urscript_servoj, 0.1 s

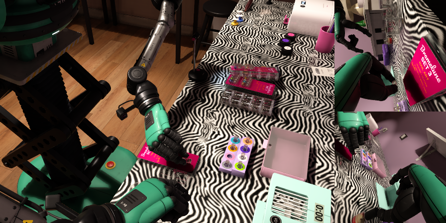R joints -59 116 28 83 26 45 36, 558 -320 115, 48 32 -82, 24 85 47, 40, tips 15 9 125, 15 84 126, 6 43 74, -10 40 66, -22 40 60. L joints 76 16 -107 97 -10 -47 33, 508 -131 46, 80 4 -60, -13 98 -11, 0, tips 15 -37 125, 16 -58 127, 6 -44 68, -10 -42 60, -22 -40 55. Torso joints 230. Camera 658 -594 614, -28 70 -66, 93 37 0
servoj([-1.0250, 2.0187, 0.4829, 1.4486, 0.4539, 0.7808, 0.6209]) # right
rq_move(150) # right
set_thumb([0.015, 0.009, 0.125]) # right
set_index([0.015, 0.084, 0.126]) # right
set_middle([0.006, 0.043, 0.074]) # right
set_ring([-0.010, 0.040, 0.066]) # right
set_little([-0.022, 0.040, 0.060]) # right
servoj([1.3211, 0.2743, -1.8649, 1.6936, -0.1695, -0.8280, 0.5804]) # left
rq_move(255) # left
set_thumb([0.015, -0.037, 0.125]) # left
set_index([0.016, -0.058, 0.127]) # left
set_middle([0.006, -0.044, 0.068]) # left
set_ring([-0.010, -0.042, 0.060]) # left
set_little([-0.022, -0.040, 0.055]) # left
set_torso([0.230])

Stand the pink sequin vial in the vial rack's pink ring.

rq_move(151) # right
set_thumb([0.015, 0.008, 0.124]) # right
set_little([-0.021, 0.039, 0.059]) # right
servoj([1.2565, 0.2853, -1.7940, 1.6926, -0.2064, -0.8793, 0.6777]) # left
set_thumb([0.016, -0.045, 0.123]) # left
set_index([0.017, -0.049, 0.124]) # left
set_ring([-0.011, -0.042, 0.060]) # left
set_little([-0.021, -0.040, 0.055]) # left
